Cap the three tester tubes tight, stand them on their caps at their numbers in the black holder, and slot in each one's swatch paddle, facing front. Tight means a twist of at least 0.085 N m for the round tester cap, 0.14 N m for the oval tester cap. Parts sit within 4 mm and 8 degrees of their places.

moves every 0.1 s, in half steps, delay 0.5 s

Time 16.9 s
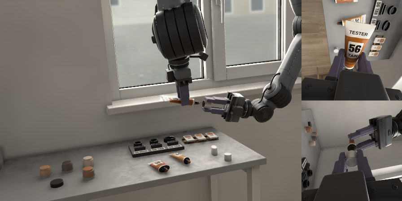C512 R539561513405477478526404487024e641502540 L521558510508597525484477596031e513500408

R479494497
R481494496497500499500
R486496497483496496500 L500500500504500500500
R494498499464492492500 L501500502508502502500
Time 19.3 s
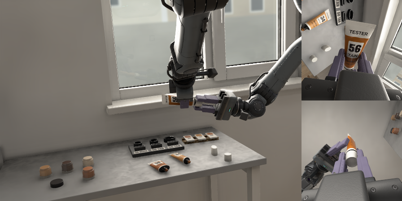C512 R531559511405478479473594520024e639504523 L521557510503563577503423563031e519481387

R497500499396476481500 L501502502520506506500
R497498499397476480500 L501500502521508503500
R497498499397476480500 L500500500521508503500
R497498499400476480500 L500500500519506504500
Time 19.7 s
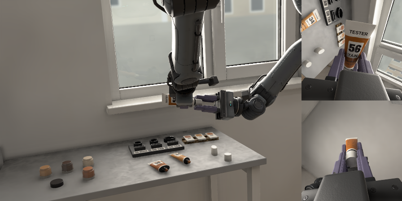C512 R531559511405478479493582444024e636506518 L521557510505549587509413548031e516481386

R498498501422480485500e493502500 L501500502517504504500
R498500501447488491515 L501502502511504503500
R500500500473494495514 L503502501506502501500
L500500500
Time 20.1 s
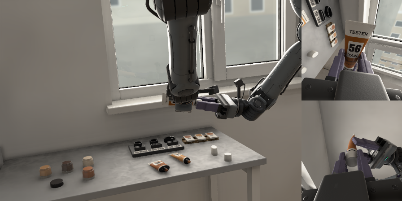C512 R531559511405478479517518403024e631507513 L521557510507534594514407533031e513482387

hold
hold
R498500501500500500500
R500500500507502503500
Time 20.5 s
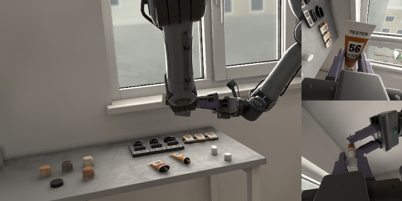C512 R531559512405477479528465410024e628507511 L521557510509524597517404522031e510485389

R500500500547510511500
R501500502589520517500
R500500500607526523500e529494520
R502500499609528523500
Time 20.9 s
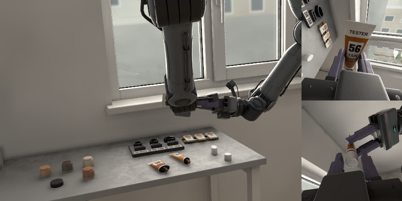C512 R530559511405477479528465411038e628507511 L521557510509523597517404521031e510485389

R500500500609526523500
R500500500609526523500
R500500500609526523500
R501500497609526523500
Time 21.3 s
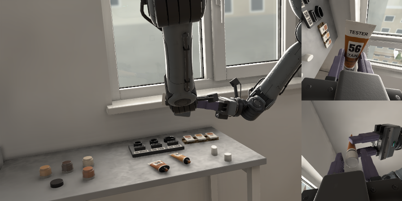C512 R530559512405477479520510402038e630507513 L521557510509523597517404521031e510485389

R500500500609528523500
R498500501609528523500
R500500500609526523500
R500500500608526522500
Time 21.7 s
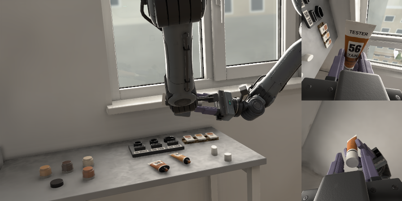C512 R530559512405476479493581442038e635506518 L521557510509523597517404521031e510485389

R500500500608528522500
R500500500604526522462
R500500500568516514500
R500500500530508507500
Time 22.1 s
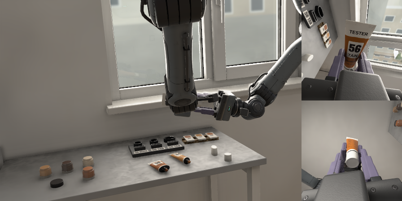C512 R530559511405476479471593524038e639505523 L521557510509523597517404521031e510485389

R500502500510502501500
hold
R500500500500500500500
hold
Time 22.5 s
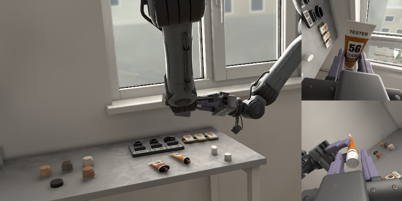C512 R530559511405477478470543585038e641504529 L521557510509523597517404522031e510485389

hold
hold
hold
R500500500475494494504
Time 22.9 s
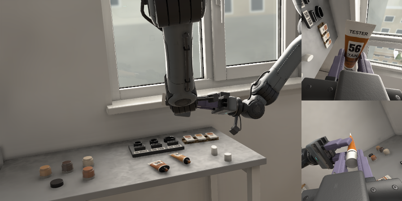C512 R530559511405477478471535589025e641504530 L521557510509523597517404521031e510485389

R500500500448486488500
R499500498421480484500
R499500498402476479500
R499500498391474477500
R499500498389472478500
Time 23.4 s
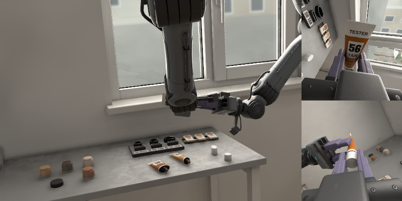C512 R530559511405477479471535589025e641504529 L521557510509523597518404522031e510485389

R500500500389472478500
R499498498391472477500
R499500498391474477500e486504481
R499500498389474478500
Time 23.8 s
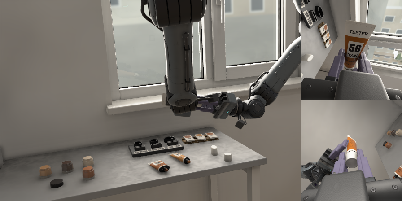C512 R530559511405477479469574560025e640504525 L521557510509523597517404522031e510485389

R500500500389472478500
R500500500391472477500
R500500500390472475500
R499500498392474476500
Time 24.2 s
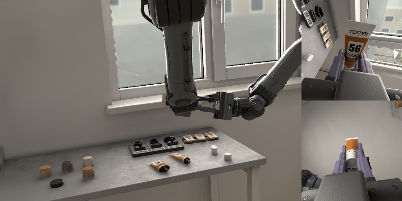C512 R530559511405477479485593467025e637506520 L521557510509523597517404521031e510485389

R499500498410478481500
R500500500435484487500
R498498501464490492500
hold
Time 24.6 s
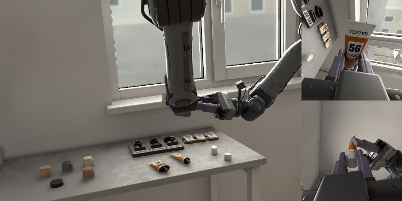C512 R530559511405477479511537408025e632507515 L521557510509523597517404521031e510485389

R500500500
R500500500498500501500
R500500500
hold
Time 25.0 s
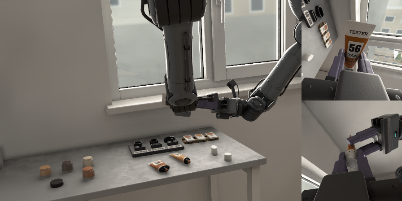C512 R530559511405477479527470409025e628507511 L521557510509524597517404522031e510485389

R500500500500500500518
hold
hold
hold
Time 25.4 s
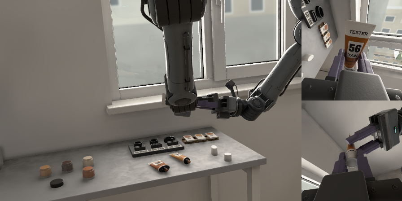C512 R530559511405477479528465411025e628507511 L521557510509524597517404522031e510485389

R503500501 L497500499
R522506505 L489498497
R542514511503500498509 L476496496499500503500
R547524515519502486500 L469502503496504509500
R541534517540504473500 L466510514495508518500
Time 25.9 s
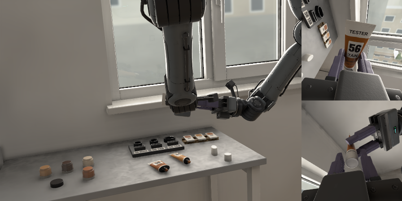C512 R530559511405477479528465411043e628507511 L521557510509523597517404521031e510485389

R526542515556502462500 L471524525489512528500
R511544517565498457500 L476536537485516536500
R505542518568492455500 L477538543483518541500
R505542518567486453500 L477538543484518543500
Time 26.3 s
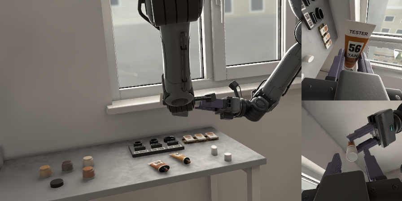C512 R534560512405478479528465410052e630507513 L519557510509524597518404522031e509484388

R506542517564480452500e527478483 L478540540483518541500
R507540515563476453500e520486494 L478540540483518541500
R508540516560468453500 L476538541485518540500
R511540514555462449500 L476538541485518540500
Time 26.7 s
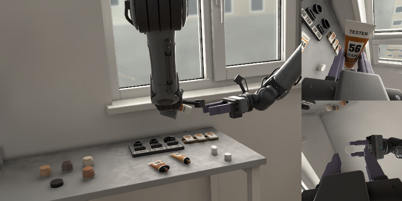C512 R540569516403512478522497403052e642500503 L512562515512533594539412526031e502488392

R511536517551458449500 L473538540483516541500
R513536518545454448500 L473538540483516541500
R514536519540450447500 L476538541483518541500
R513534518535448447500 L475536539485518540500
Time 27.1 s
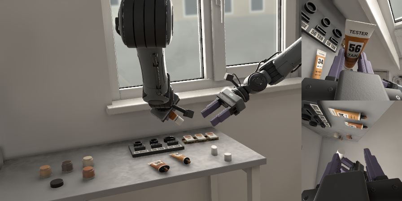C512 R541578520418554482541534415052e648495499 L507571524511548587568433528031e497495401

R514534515527446445500 L478530533487514532500
R516536514521448447500 L484524524490510525500
R511538514514464463500 L487516517493508519500
R508540509506482480500 L493510511494506513500
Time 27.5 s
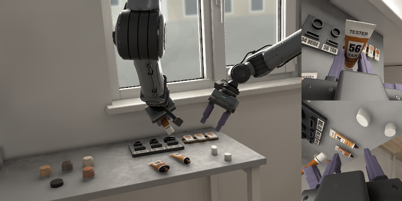C512 R544586523450586488578538450052e646498503 L501579533505561579589461524031e494501411

R504530500 L497508507495502508500
R499516498499498498500 L498504504499502506500
hold
R498502501
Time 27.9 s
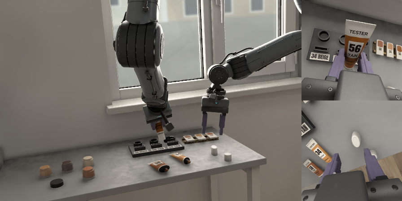C512 R547594527491600497599509493052e636506520 L497586541497569572598487516031e492505421

hold
hold
R502518499 L494500520515498505500
R502536496501502502500e488502510 L488500541531498509500
